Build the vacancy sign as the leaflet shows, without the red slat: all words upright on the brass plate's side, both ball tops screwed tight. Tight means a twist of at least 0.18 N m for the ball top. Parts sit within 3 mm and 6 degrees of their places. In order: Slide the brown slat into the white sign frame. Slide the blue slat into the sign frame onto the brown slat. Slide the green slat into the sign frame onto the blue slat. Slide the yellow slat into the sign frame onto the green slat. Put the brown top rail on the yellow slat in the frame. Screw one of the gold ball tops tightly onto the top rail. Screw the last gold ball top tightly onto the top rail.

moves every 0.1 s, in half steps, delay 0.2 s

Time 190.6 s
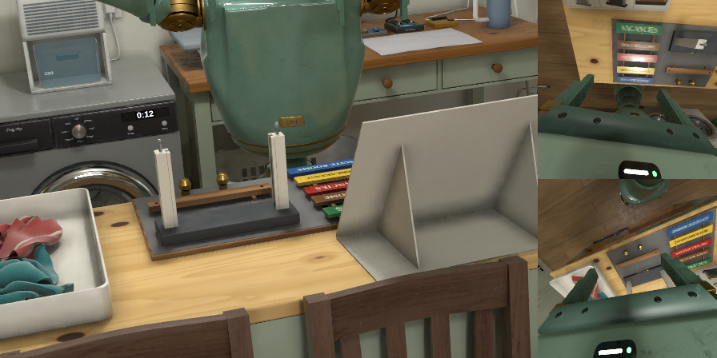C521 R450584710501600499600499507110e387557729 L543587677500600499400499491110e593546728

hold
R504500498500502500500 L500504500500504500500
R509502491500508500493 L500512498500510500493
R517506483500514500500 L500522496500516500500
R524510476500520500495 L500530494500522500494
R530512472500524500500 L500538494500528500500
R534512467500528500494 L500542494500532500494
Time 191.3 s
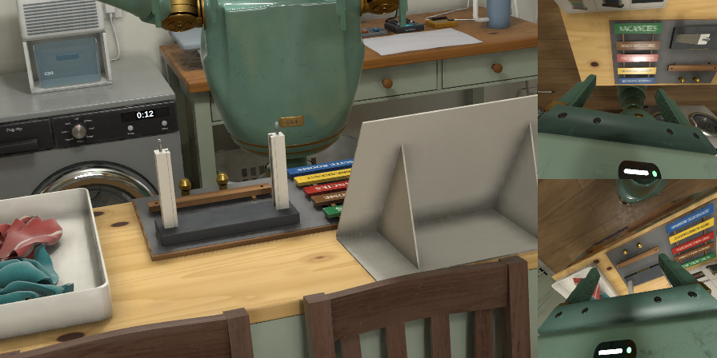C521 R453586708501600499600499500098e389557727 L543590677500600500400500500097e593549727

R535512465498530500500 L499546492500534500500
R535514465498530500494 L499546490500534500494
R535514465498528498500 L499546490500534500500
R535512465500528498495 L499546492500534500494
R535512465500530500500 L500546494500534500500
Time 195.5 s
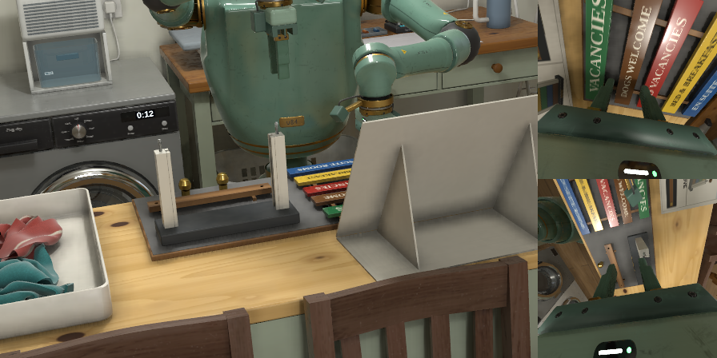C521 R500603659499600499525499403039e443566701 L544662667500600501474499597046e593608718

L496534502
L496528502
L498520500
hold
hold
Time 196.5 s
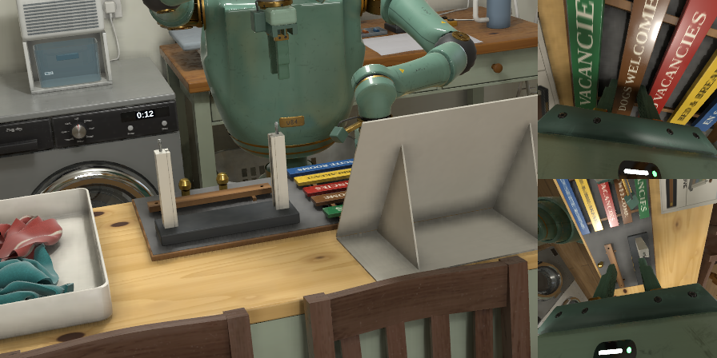C521 R500603659499600499525499403039e443566701 L543671667500600501474499597035e592614720

hold
L498484502
L498468502
L500452502498500500500
L500440500496500500500
L498440498492500499500
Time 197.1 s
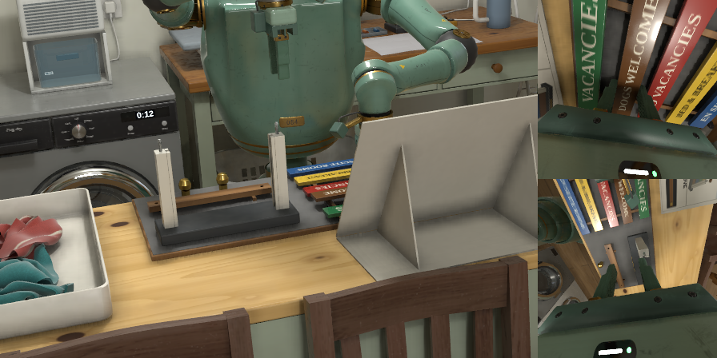C521 R500603659499600499525499403039e443566701 L543668667500600501474499597035e592612719

L494446498484500495500
L492458499475500494500
L490468499471502492500
L488472497469502490500
L488472495469500490500
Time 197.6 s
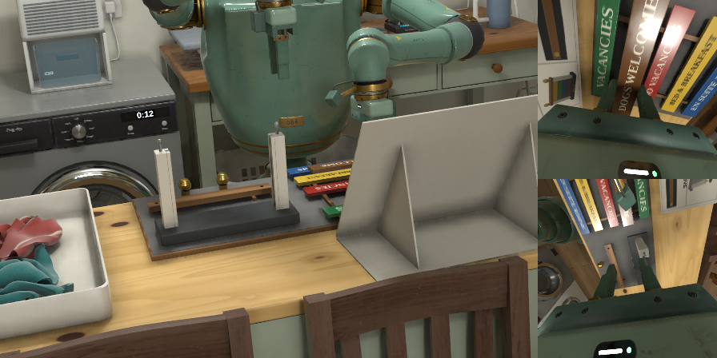C521 R500603659499600499525499403039e443566701 L543654667502599488474512596035e596605719

L488472497469500492500e502502502
L488472499467500492500
L488472499467500492500
L488472497467500490500
L488470497467500490500
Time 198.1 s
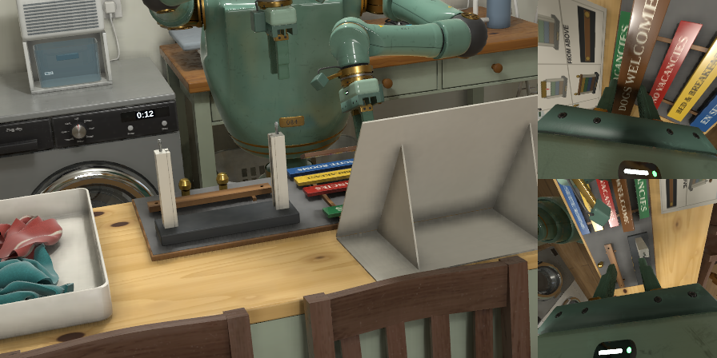C521 R500603659499600499525499403039e443566701 L540647665510591459477542588035e597604719

L486470499467500490500
L488470499467500492500
L488472499469500492500
L488470499469500490500
L488468499467500490500
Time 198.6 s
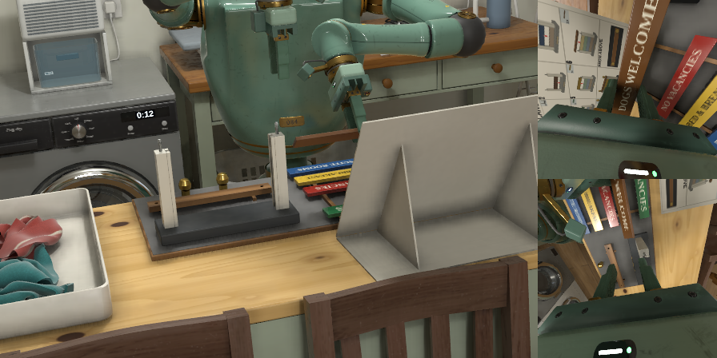C521 R500603659499600499525499403039e443566701 L537640664516575436481566573035e596603718

L488468499467500490500
L488468499467500490500
L488468499467500490500
L486468501467500490500
L486466501467500492500
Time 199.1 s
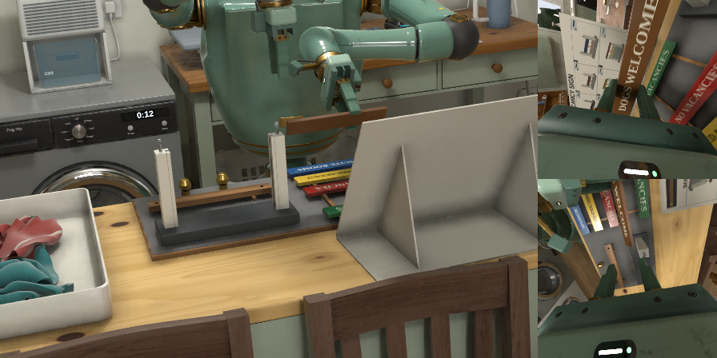C521 R500603659499600499525499403039e443566701 L533631662522548415488588547035e592604717

L484468501467500492500
L476468500469500492500
L466470497471500492500
L453472492475500492500e449500484
L445478488479500494500e443494484
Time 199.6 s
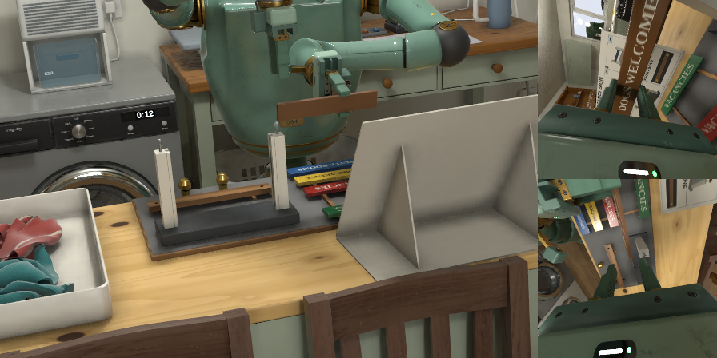C521 R501603659499600499525499403039e443566701 L530623662524522406494598521035e586607715

L451482490486500497500e449494488
L463488493490500497500
L482494497494502498500
L494498500
hold
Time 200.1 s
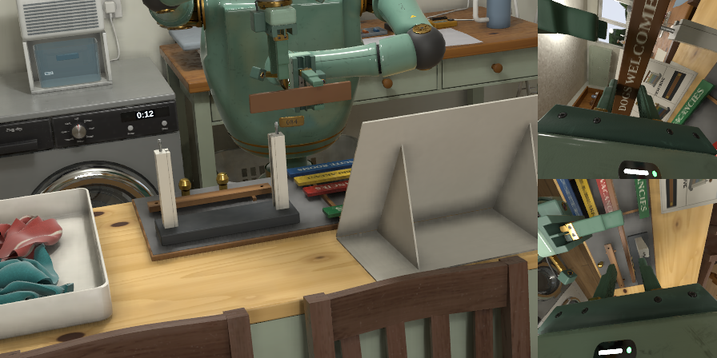C521 R500603659499600499525499403039e443566701 L517616659526502403500600502035e573607712

hold
R498506502500500500497 L500498500
R500516502500500500491
R500528500
R498534500500500500493
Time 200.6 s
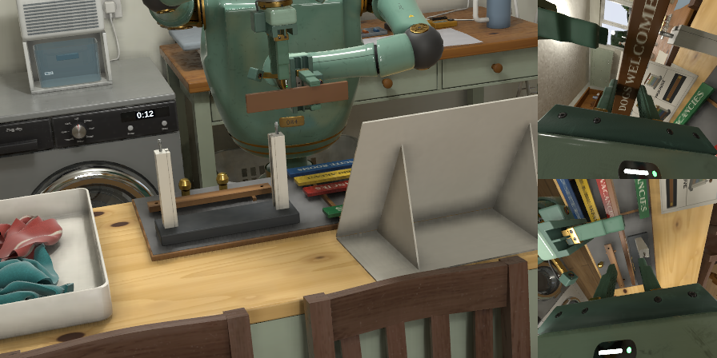C521 R500604659499600499525499403036e442567701 L516616659525501403500600501035e573607712

R498538500
R500538502500500500497
R502530502
R500520502
R500510502
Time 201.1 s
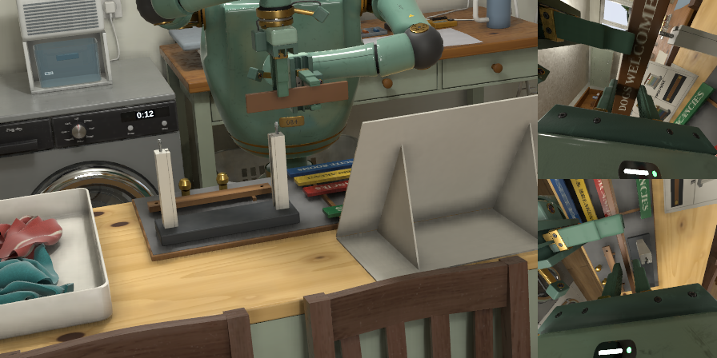C521 R500613659499600499525499403020e440572700 L516616659525501403500600501035e573607712

hold
hold
hold
R500498500500500500480
hold
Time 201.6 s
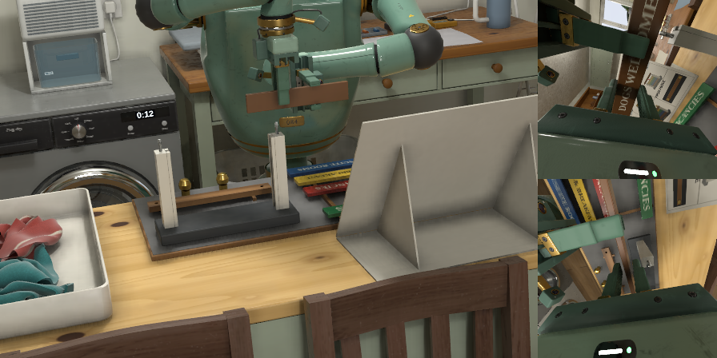C521 R500616659499600499525499403020e440574699 L516616659525501403500600501035e573607712

hold
hold
R500500502500500500500
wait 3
L500498502500500500515
L500498502500500500512
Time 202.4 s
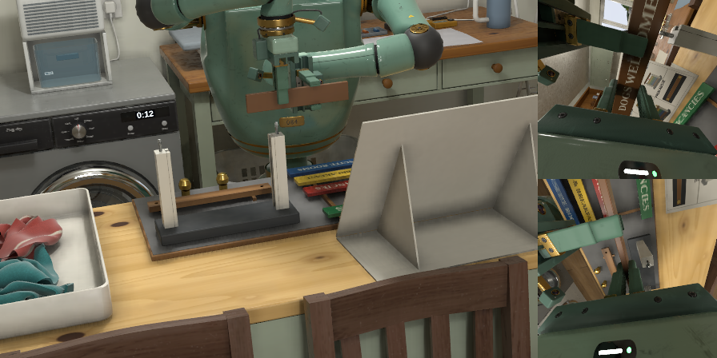C521 R500616659499600499524499403007e440574699 L516616659525501403500600501035e573607712

hold
R500498502
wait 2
R499498490 L498500506
R500498478 L497500512
R503498466 L495500518
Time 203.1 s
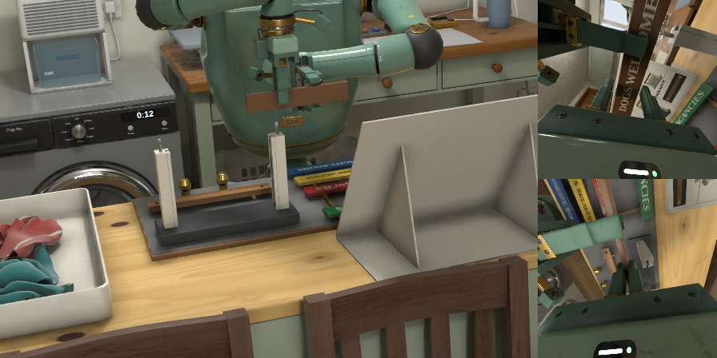C521 R501616659499600499524499403007e440574699 L516616659525501403500600501047e573607712

R499498458 L496502522
R479498461 L494504525504500502500
R455498467 L494506525506500502500
R440498475 L494508523510500501500
R434500479 L496510520512500503500
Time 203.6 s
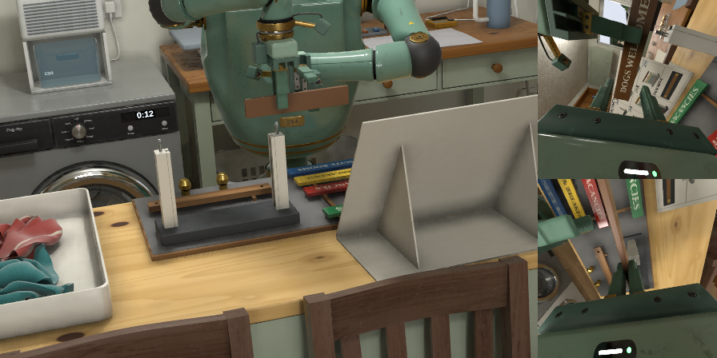C521 R499616650499600499524500403007e446573700 L515616664525502403499600502047e572612713

R432500481 L497512516514500505500
R430500481e458506501 L497514516514500505500e491538517
R430498481e460506501 L497514516514500505500e489542519
R431500483 L499514516514500503500e489540519
R433500483 L499514516514500503500
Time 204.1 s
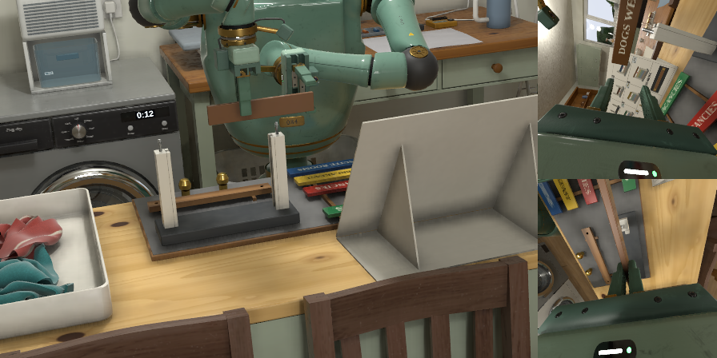C521 R481616644499600499524499403007e436573700 L514620669524515404496599514047e570621717

R439504485 L497516516514498505500
R457516489 L497514514514498505500
R475530494 L497512514512500503500e484532521
R490532497 L499508510510500501500e485528519
R498526500 L501504508506500502500e489520515
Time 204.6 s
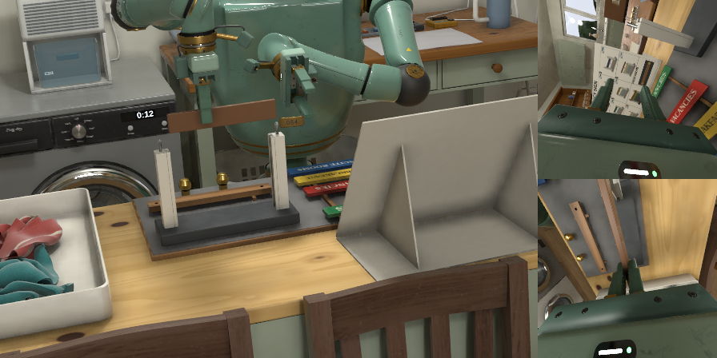C521 R465618640499600499524499403007e427575700 L513624673524529407492596528047e567630722

R500512500
L498500502
L498500502500500500500
L500500502
hold
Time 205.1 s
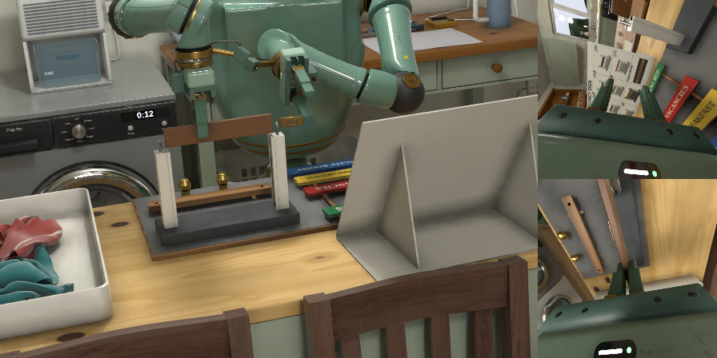C521 R463624639499600499524499403007e426578700 L513626674523534409491594533047e565635725

hold
R500500502
R500502502
R498504502
R498504502
R500504500
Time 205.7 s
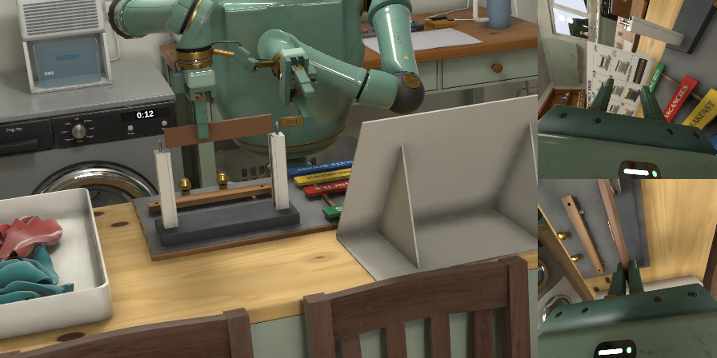C521 R464624639499600499524499403007e426578700 L513626674523534409491594533047e565635725

R500502500
R500502502
hold
R500502502
hold
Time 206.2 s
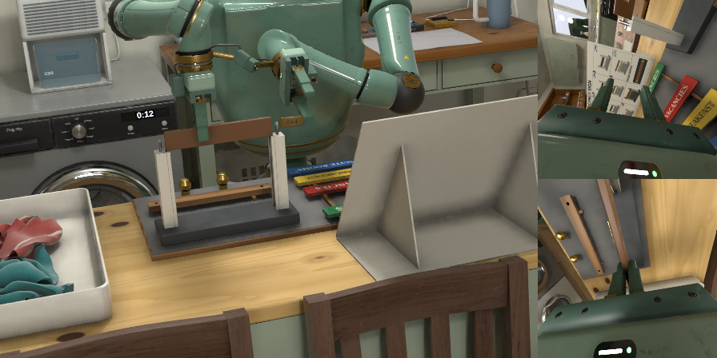C521 R463625639499600499524499403007e425579700 L513626674523534409491594533047e565635725

R500502500
R500502500
R500502502
R500502502
R500504502
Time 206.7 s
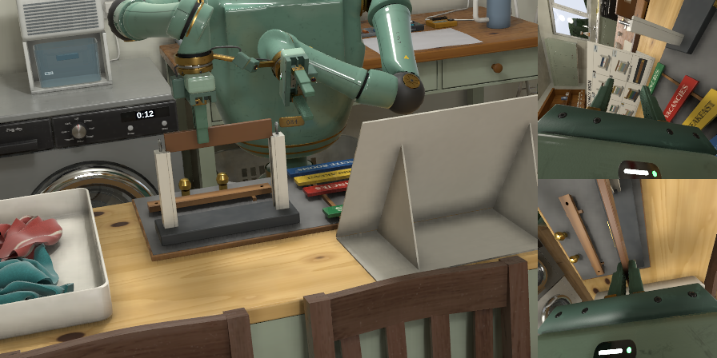C521 R463626639499600499524499403007e425579700 L513626674523534409491594533047e565635725

R500506502
R500506500
hold
hold
R500498502
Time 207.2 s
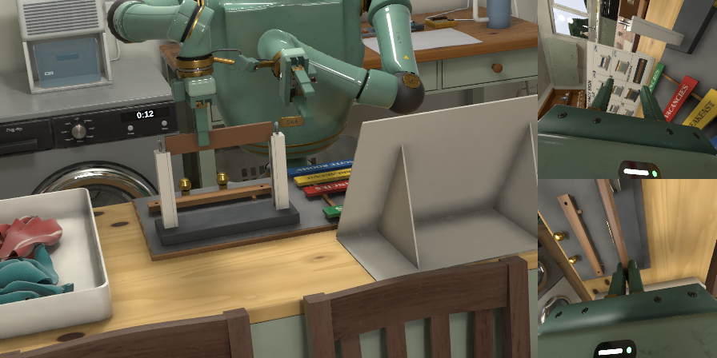C521 R463628639499600499524499403007e425580700 L513626674523534409491594533047e565635725

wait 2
R500504502
R500508502
R500510502
R500510500
R500510500
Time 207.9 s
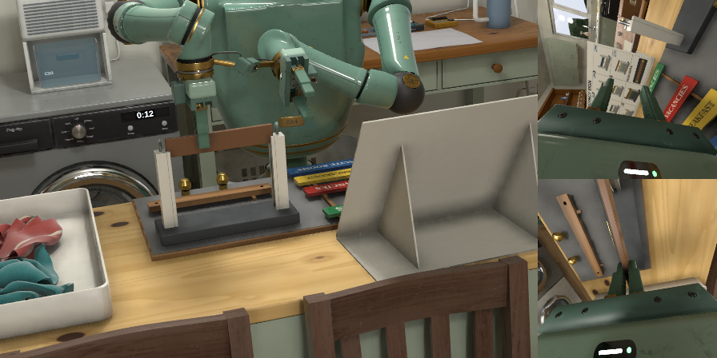C521 R463629639499600499524499403007e425581700 L513626674523534409491594533047e565635725

R500510502
R500510502
R500510502
R500510502
R500510500
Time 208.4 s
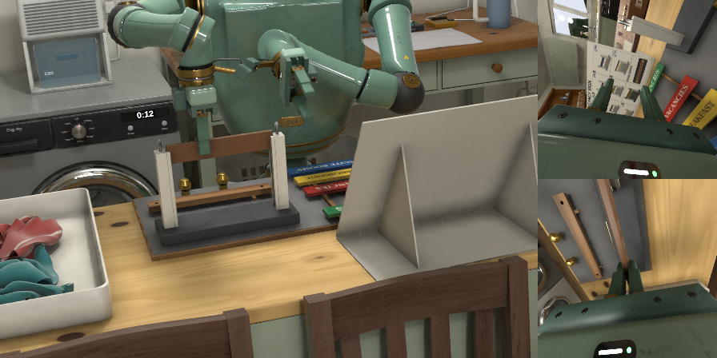C521 R463632639499600499524499403007e425583700 L513626674523534409491594533047e565635725

R500508500
R500508502
R500510502
R500512502
R500510502
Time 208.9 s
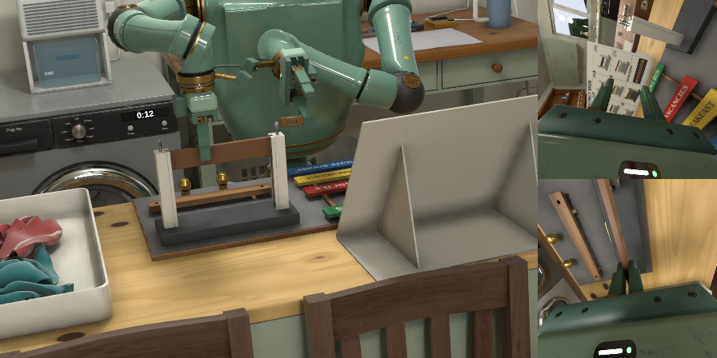C521 R463635639499600499524499403007e424584700 L513626674523534409491594533047e565635725

R500510502
R500510502
R500510502
R500510502
R498510502
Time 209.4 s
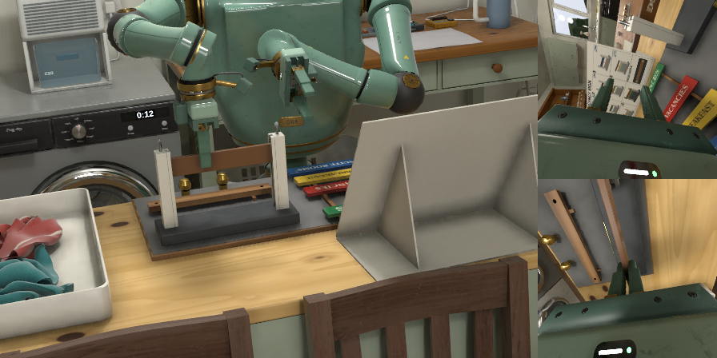C521 R463638639499600499524499403007e424586700 L513626674523534409491594533047e565635725

R498510502
R500510502
R500510502
R500510502
R500510502
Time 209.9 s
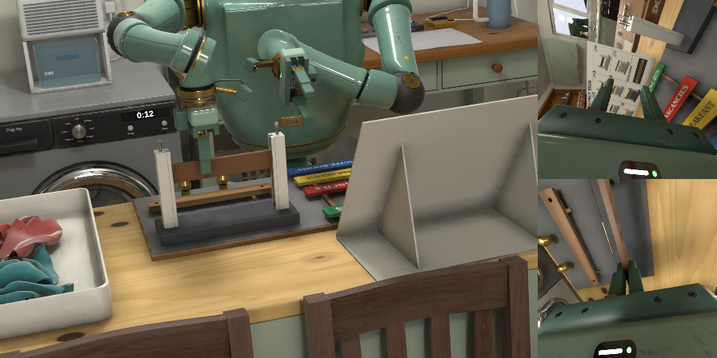C521 R463641639499600499524499403007e424588700 L513626674523534409491594533047e565635725

R500510502
R500510502
R500510504
R500510504
R500510502
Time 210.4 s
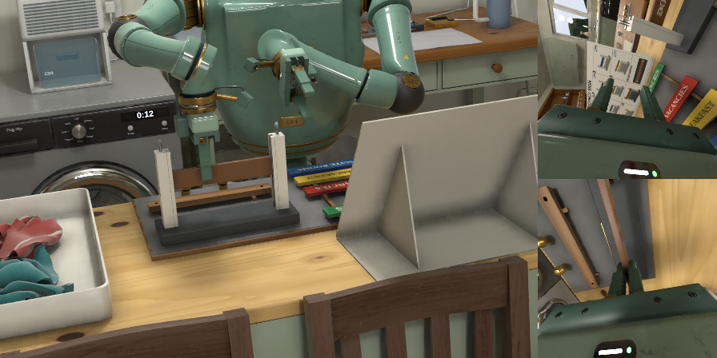C521 R463644639499600499524499403007e424590700 L513626674523534409491594533047e565635725

R500510502
R500508502
R500510502
R500510502
R500510504
